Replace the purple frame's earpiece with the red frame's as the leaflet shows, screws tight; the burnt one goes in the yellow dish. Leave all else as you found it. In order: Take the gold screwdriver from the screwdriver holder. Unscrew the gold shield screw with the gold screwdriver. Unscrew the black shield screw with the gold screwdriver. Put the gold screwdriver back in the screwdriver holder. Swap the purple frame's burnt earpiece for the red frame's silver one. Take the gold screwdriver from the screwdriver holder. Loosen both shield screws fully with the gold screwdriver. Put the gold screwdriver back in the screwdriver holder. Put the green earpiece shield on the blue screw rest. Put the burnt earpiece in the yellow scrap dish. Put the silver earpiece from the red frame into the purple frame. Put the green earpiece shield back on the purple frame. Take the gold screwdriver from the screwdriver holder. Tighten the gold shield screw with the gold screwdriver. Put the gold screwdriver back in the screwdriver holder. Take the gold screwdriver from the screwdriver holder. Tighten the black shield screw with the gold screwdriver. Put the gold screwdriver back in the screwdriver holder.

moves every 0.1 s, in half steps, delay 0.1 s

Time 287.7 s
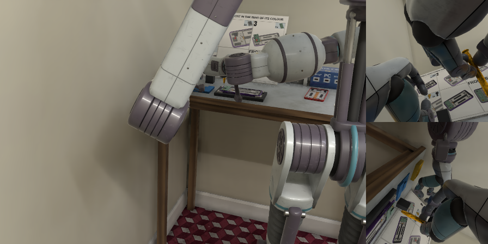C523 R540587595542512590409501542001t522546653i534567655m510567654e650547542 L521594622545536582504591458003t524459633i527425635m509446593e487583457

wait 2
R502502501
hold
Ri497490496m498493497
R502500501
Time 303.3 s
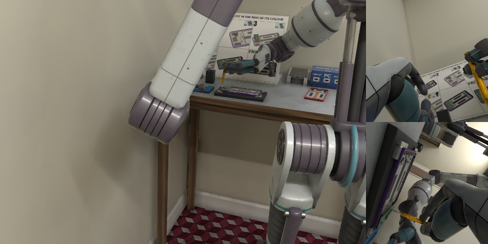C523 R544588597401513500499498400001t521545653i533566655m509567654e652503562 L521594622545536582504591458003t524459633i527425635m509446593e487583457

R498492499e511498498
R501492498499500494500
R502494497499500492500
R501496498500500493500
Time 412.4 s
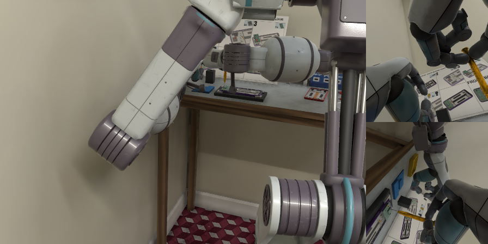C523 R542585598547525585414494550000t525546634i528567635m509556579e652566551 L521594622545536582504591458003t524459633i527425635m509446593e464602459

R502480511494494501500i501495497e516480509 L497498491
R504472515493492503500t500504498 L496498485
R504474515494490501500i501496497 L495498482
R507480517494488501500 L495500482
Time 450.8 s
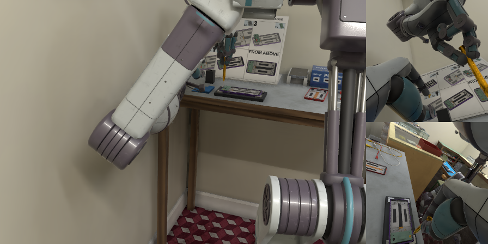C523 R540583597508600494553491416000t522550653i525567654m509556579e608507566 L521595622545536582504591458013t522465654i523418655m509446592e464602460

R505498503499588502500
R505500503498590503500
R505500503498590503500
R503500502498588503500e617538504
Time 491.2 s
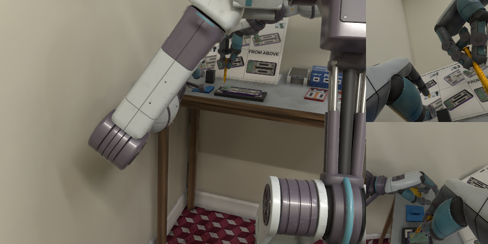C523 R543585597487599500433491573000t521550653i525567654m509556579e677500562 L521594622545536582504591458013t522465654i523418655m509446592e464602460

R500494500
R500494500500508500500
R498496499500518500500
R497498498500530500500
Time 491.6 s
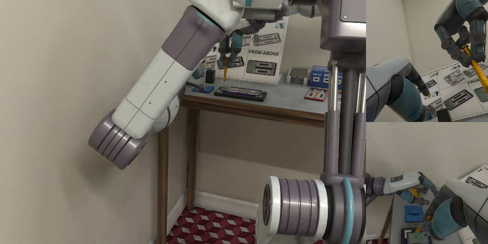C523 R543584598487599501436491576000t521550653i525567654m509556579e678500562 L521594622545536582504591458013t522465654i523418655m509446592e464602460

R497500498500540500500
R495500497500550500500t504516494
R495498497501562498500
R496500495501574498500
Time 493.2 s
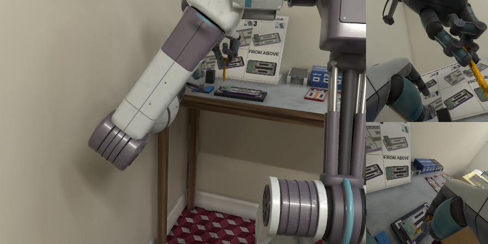C523 R541583597508599510599491506000t522549653i525567654m509556579e615503568 L521594622544536582504591458013t522465654i523418655m509446592e464602460

R499502504496586499500e452494488
R498500503497586500500e469508493
R498494506500588500500
R500502503497588500500
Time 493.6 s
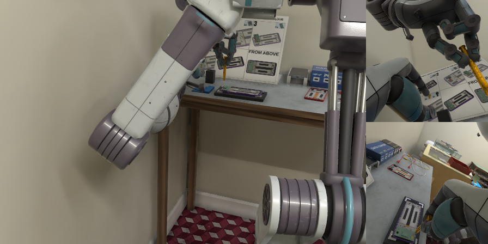C523 R540583597512599503583491446000t522549653i525567654m509556579e605500565 L521594622545536582504591458013t522465654i523418655m509446592e464602460

R501502506497586500500e523550506
R503502507499586502500
R502502504499586502500e556540510
R504498505499588502500
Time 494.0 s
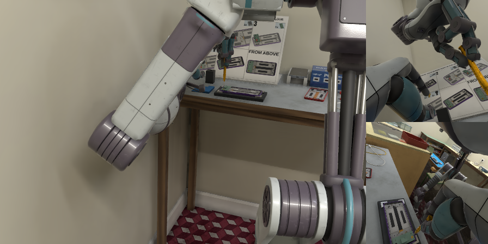C523 R540583598512599495534491407000t522549653i525567654m509556579e609510566 L521595622545536582504591458013t522465654i523418655m509446592e464603460

R505502503499588502500
R505502503499586502500e605536510
R505498503499586504500e619540505
R507500505499588504500
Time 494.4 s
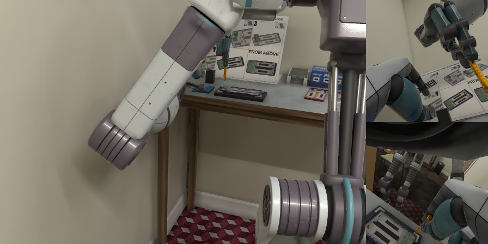C523 R541583598507599489472492404000t522549653i525567654m509556579e626516569 L521595622545536582504591458013t522465654i523418655m509446592e464602460

R508496503499588504500
R506502499499588504500
R506500499499586504500
R504498501499578504500
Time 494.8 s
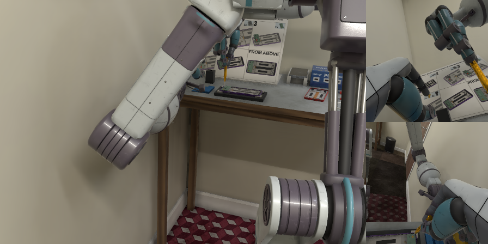C523 R541583598500599488420493440000t522549653i525567654m509556579e651519568 L521594622545536582503591458013t522465654i523418655m509446592e464602460

R504500501499568504500
R503500500499558504500
R501500498502548504500
R501498498502536504500
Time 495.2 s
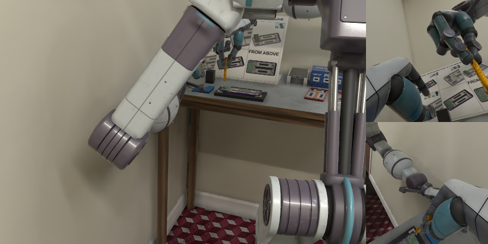C523 R542583598494599489402492484000t522549653i525567654m509556579e669514565 L521594622545536582504591458013t522465654i523418655m509446592e464602460

R501498498500524503500
R501504498
R500506500502498501500
R502508501502492501500
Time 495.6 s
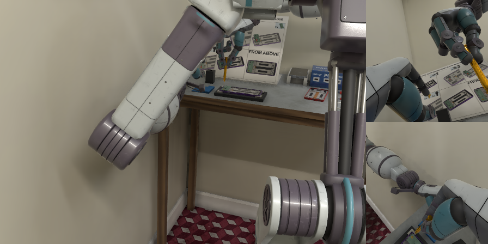C523 R542584598491599491400491497000t522549653i525567654m509556579e674509564 L521594622545536582504591458013t522465654i523418655m509446592e464602460

R500506503499490502500
R499502502499490502500
R497502500500492500500
hold
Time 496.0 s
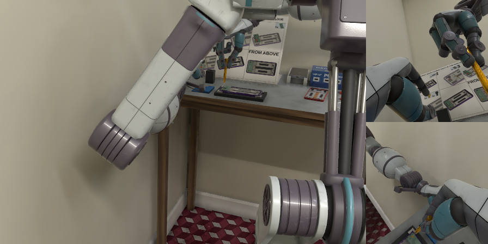C523 R542585598491599490401490490000t522549653i525567654m509556579e673513564 L521594622545536582504591458013t522465654i523418655m509446592e464602460

hold
hold
R502500501500498500500
R503500502500496500500
R500502503500494500500
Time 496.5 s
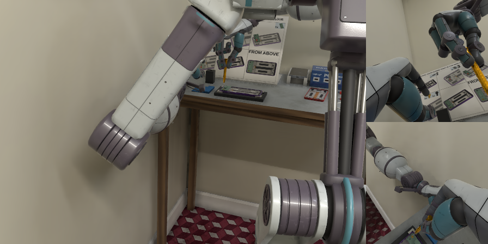C523 R542585598491599490401490489000t522549653i525567654m509556579e672513564 L521594622545536582504591458013t522465654i523418655m509446592e464602460

R499502502500494500500
hold
R500504500500496500500
hold
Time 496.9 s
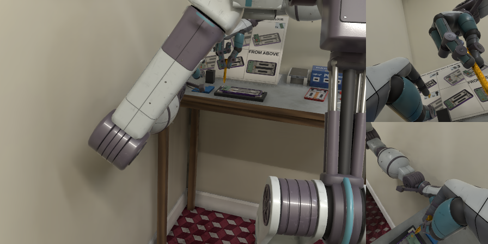C523 R542585598492599490402490485000t522549653i525567654m509556579e671515564 L521594622545536582504591458013t522465654i523418655m509446592e464602460

hold
hold
hold
R500504500500494500500
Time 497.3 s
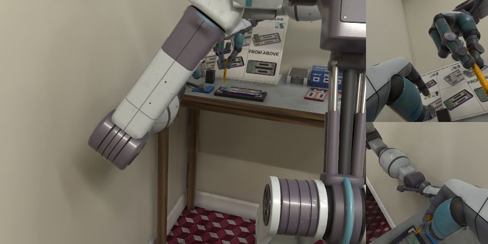C523 R542585598492599490402490484000t522549653i525567654m509556579e671515564 L521594622545536582504591458013t522465654i523418655m509446592e464602460

R500504500500488500500
R499504502498482499500
R499504502500478497500
R497504500500472500500
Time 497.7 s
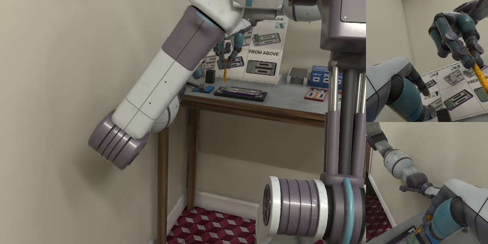C523 R542585598493599489403490476000t522549653i525567654m509556579e669517565 L521594622545536582504591458013t522465654i523418655m509446592e464602460

R498504499500470500500
R498504499500468500500
R497504500501468498500
R497504500500468497500
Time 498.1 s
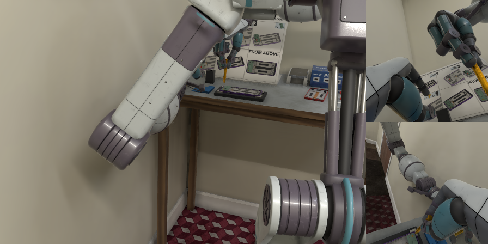C523 R542585598495599488411490456000t522549653i525567654m509556579e662520566 L521594622544536582504591458013t522465654i523418655m509446592e464602460

R497504500498468499500
R497504500500468500500
R500504500501468498500
R498506499500468497500
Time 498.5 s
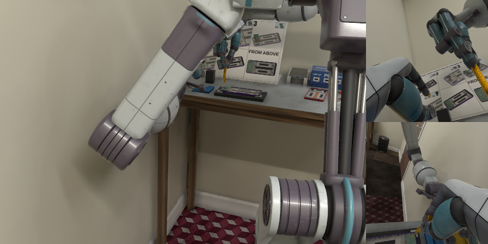C523 R541585598497599487424490436000t522549653i525567654m509556579e653521567 L521594622544536582504591458013t522465654i523418655m509446592e464602460

R497506500500468497500
R497504500501468498500
R498504499501468498500
R498506499500468497500
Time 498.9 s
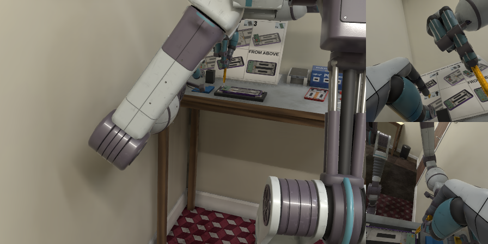C523 R541585598501599487441490420000t522549653i525567654m509556579e644521568 L521594622544536582504591458013t522465654i523418655m509446592e464602460

R498506499500468497500
R498504499501468498500
R498506499501468498500
R498506499500468500500
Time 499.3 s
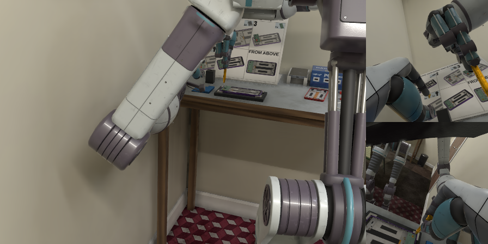C523 R541585598504599488461490409000t522550653i525567654m509556579e634520568 L521594622544536582504591458013t522465654i523418655m509446592e464602460

R499504502500468500500
R497504500501468498500
R497506498501468498500
R498506499500468497500
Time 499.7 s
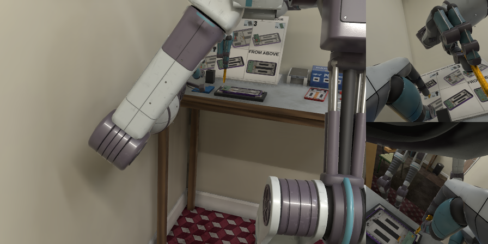C523 R541585598506599489486490401000t522550653i525567654m509556579e624519568 L521594622544536582504591458013t522465654i523418655m509446592e464602460

R498504499500468497500
R498506499501468498500
R500506497501468498500
R501506498501468498500
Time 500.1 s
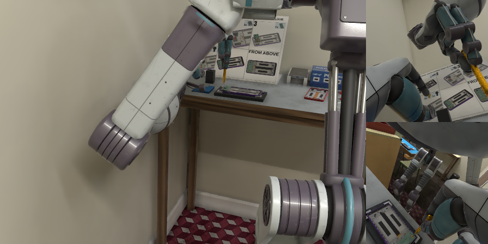C523 R540585598508599491507490401000t522550653i525567654m509556579e618518567 L521594622544536582504591458013t522465654i523418655m509446592e464602460

R498506499501468498500
R498506499501468498500
R498506499501468498500
R500506500501468498500e476478496
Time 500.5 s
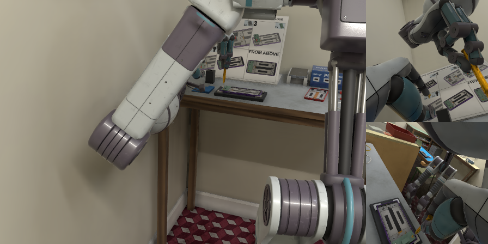C523 R540585597511599493530490405000t522550653i525567654m509556579e612516566 L521594622544536582504591458013t522465654i523418655m509446592e464602460

R500506500500468500500e477470498
R500506500500468500500e478470497
R501506498500468500500t505516494
R500506500501468498500e483476496
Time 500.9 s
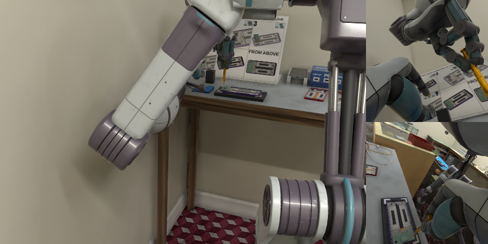C523 R540585597512599496554491416000t522550653i525567654m509556579e607509566 L521594622545536582504591458013t522465654i523418655m509446592e464602460

R498506499501468498500
R498506499500468500500
R500506497500468500500
R501506498500468500500
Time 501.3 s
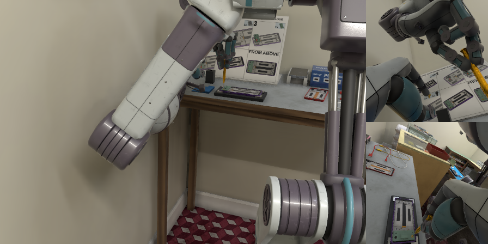C523 R540585597512599499570491429000t522549652i525567654m509556579e605506565 L521594622545536582504591458013t522465654i523418655m509446592e464602460

R501506498500468500500
R502506501500468500500
R500506500500468500500
R500506500501470498500e504494501
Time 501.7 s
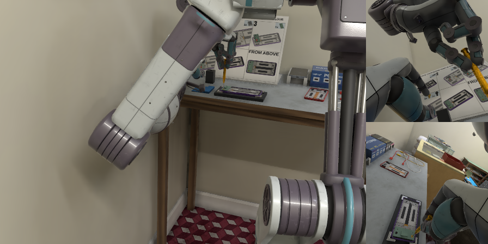C523 R541585597512599502584491447000t522549652i525567654m509556579e605503565 L521594622545536582504591458013t522465654i523418655m509446592e464602460

R500506500501474498500
R502506501500480500500e509504501
R502506501500486500500
R502506501500492500500
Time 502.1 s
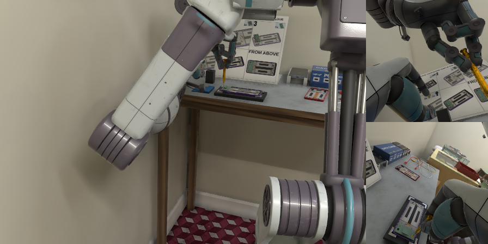C523 R540585597512599504593490464000t523549653i525567654m509556579e606502565 L521594622545536582504591458013t522465654i523418655m509446592e464602460

hold
hold
R500506500500494500500
R500506500500488500500e508506503
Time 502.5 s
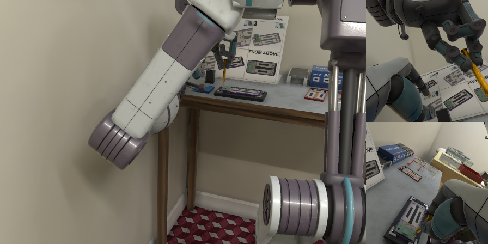C523 R541585597512599505594490468000t523549653i525567654m509556579e606502565 L521594622545536582504591458013t522465654i523418655m509446592e464602460

R501506498500482500500
R501506498500478500500t503516495i503483493e515506503
R502504501502472501500e518506503
R501506498500470500500e519508504
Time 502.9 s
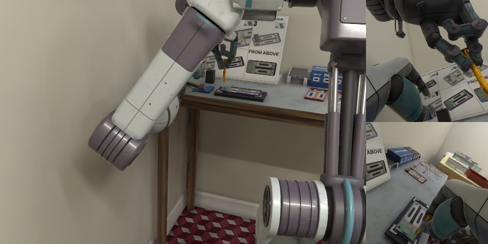C523 R541585596511599506597491479000t523549653i525567654m509556579e608502566 L521594622545536582504591458013t522465654i523418655m509446592e464602460

R501506498500468500500e519508504
R501506498500468500500e523510506
R502506501500468500500e524512504
R503506500500468500500e525516506
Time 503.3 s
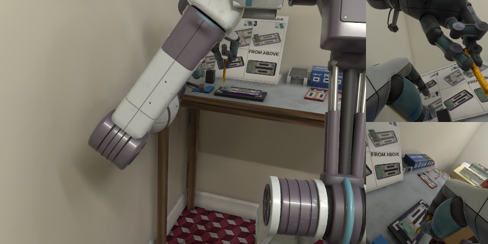C523 R541585596509599509600491502000t522549653i525567654m509556579e612503567 L521594622545536582504591458013t522465654i523418655m509446592e464602460

R502506501500468500500e527514504
R503508500500468500500e528518505
R503506500502468501500e531518505
R503506500500468500500e531520505
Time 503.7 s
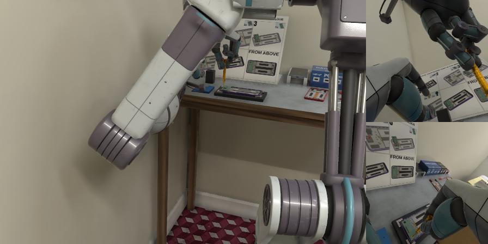C523 R541585596507599510596491526000t522549653i525567654m509556579e618506568 L521594622545536582504591458013t522465654i523418655m509446592e464602460

R502506501500470500500e532520503
R502506501500468500500e534524504
R502506501500468500500e538526502
R503506500500468500500e539528500
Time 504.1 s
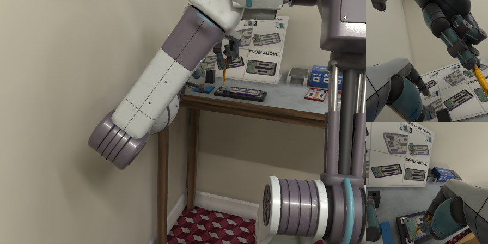C523 R541585596504599512587491548000t522549653i525567654m509556579e624510569 L521594622545536582504591458013t522465654i523418655m509446592e464602460

R502506501502468501500e539526500
R502506501502468501500e542530500
R504504501500468500500e540528499
R502506501499468502500
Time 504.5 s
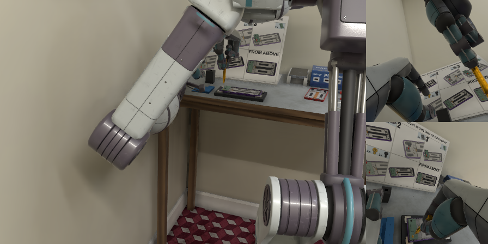C523 R541585596501599513574491567000t522549653i525567654m509556579e632515569 L521595622545536582504591458013t522465654i523418655m509446592e464602460

R502506501499468502500e540514499
R502506501502468501500e541526497
R503506502502468501500
R503506502500468500500e536476501
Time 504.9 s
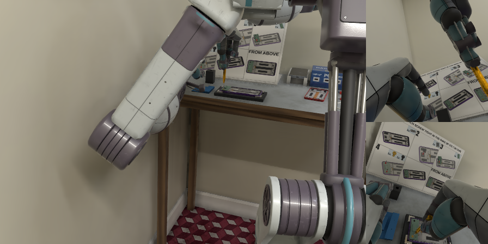C523 R542585596498599512556491582000t522549653i525567654m509556579e640519569 L521594622545536582504591458013t522465654i523418655m509446592e464602460

R504506501500470500500
R503506500499468502500
R502506501499468502500
R502506501499468502500
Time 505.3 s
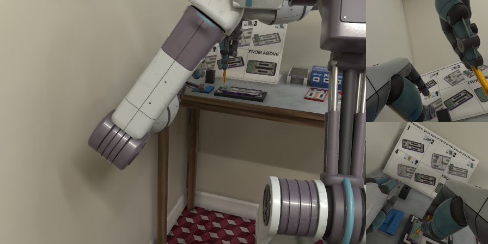C523 R542585597496599512535491593000t522549653i525567654m509556579e648514569 L521594622545536582504591458013t522465654i523418655m509446592e464602460

R503506502499468502500
R502506501499468502500
R503506502500468500500e545508492
R502506501500468500500
